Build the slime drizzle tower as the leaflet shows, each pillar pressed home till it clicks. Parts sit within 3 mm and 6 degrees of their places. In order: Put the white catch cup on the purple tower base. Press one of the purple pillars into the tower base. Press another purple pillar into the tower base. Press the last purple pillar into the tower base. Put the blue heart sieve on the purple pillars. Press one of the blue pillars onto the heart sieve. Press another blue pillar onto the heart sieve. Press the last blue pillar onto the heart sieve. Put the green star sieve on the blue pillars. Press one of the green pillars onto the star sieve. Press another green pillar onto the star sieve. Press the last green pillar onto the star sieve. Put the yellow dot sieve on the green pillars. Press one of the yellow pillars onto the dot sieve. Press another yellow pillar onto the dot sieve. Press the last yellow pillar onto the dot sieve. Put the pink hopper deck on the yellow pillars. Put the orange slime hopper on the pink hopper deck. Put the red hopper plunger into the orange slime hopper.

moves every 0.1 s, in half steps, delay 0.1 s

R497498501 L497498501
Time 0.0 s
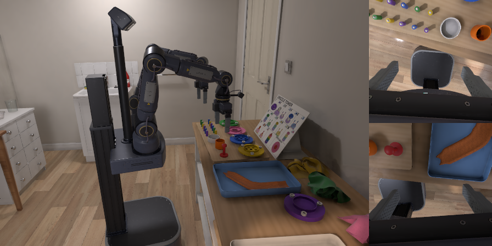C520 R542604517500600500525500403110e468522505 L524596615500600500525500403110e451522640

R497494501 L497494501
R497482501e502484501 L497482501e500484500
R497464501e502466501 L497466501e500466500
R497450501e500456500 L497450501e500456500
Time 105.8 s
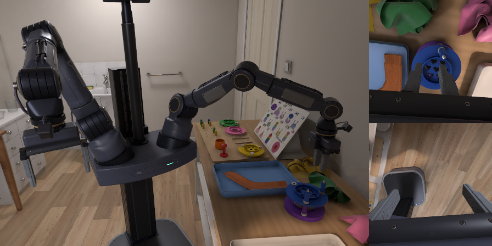C520 R422580377500600500413500450110e390499446 L622620454500600500510500401028e553530480

L457506610
L456508607
L456510607502500501504
L457508606
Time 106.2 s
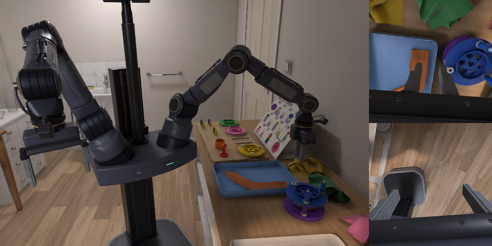C520 R422580377500600500413500450110e390499446 L613622476500600500510500401028e549518492

L457506606
L457504606
L454506607500500500505e485472548
L456508607
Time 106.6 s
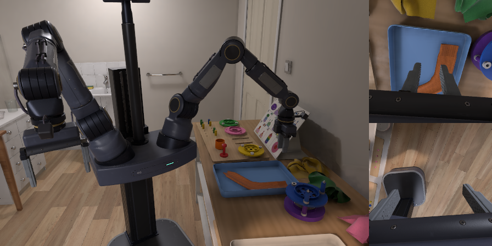C520 R422580377500600500413500450110e390499445 L604623498500600500510500400033e546511503

L457508606500500500497
L458508607
L458508602
L457506604
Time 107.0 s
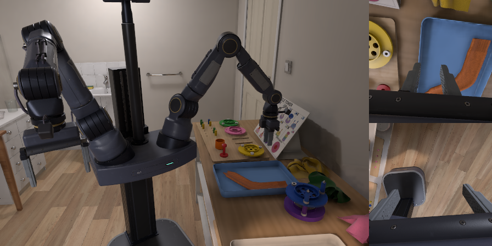C520 R422580377500600500413500450110e390499445 L596625521500600500510500400033e544508514

L458506602
L458506607
L460508603
L459508605
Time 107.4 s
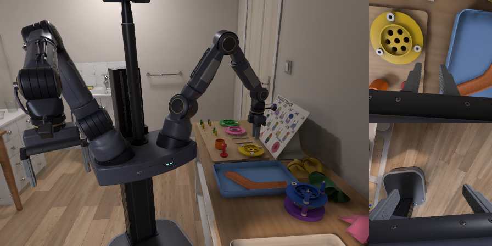C520 R422580377500600500413500450110e390499445 L587627542500600500510500400030e543507524

L457508604
L459510605502500501504
L460512603
L460510603
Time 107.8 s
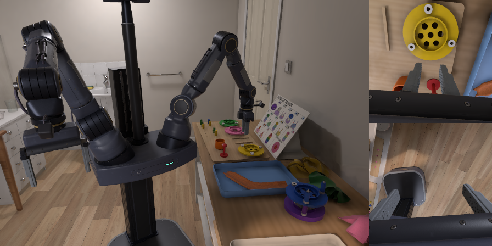C520 R422580377500600500413500450110e390499445 L580629562500600500510500400030e545508530

L458508607
L456506607500500500504
L457506606
L457506604500500500497
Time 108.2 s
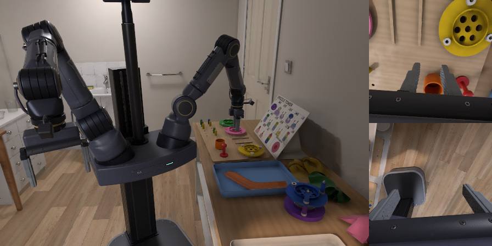C520 R422580377500600500413500450110e390499445 L570631586500600500510500400035e549514541

L460506603
L460506607e517542555
L457508608e515546561
L457510606e508548564
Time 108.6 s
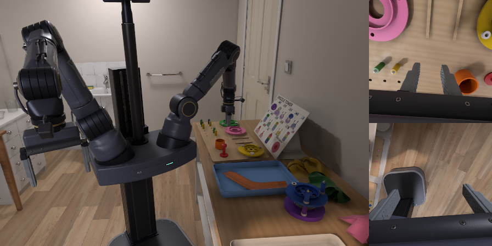C520 R422580377500600500413500450110e390499445 L562633609500600500510500400035e553523553

L457510601501500498503
L457510599
L456510603
L457510606
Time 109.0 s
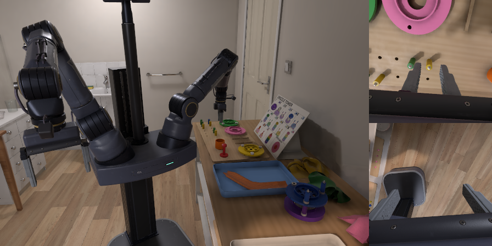C520 R422580378500600500413500450110e390499445 L554635630500600500510500400038e552534568

L457510606502498501496
L461510601
L467520584
L475532555501500498500
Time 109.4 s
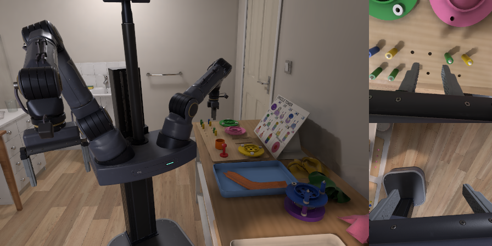C520 R422580378500600500413500450110e390499445 L546637650499600500510500401036e547544580

L487532527
L497516510
hold
hold
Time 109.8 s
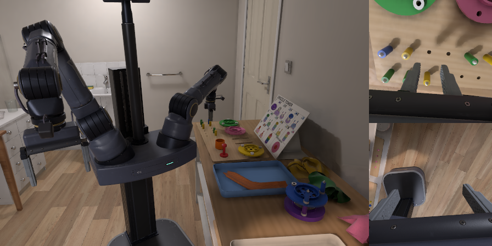C520 R422580378500600500413500450110e390499445 L543643658500600500510500401034e543552587

L499498497
B496502500
B486508500
B472516500
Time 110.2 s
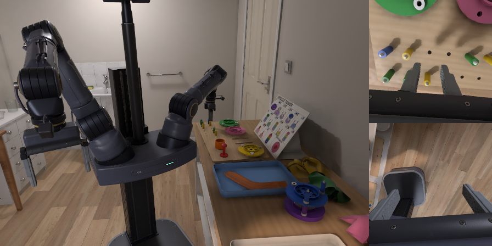C520 R422580378500600500413500450110e390499448 L543642658500600500511500401034e543552589

B461521500
B457523500
B462521500
B475514500
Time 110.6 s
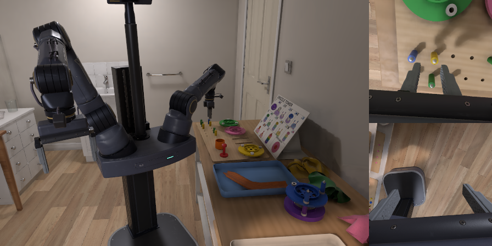C520 R421580398500600500413500450110e390499467 L542643677500600500511500401034e543552608

B489506500
hold
hold
hold
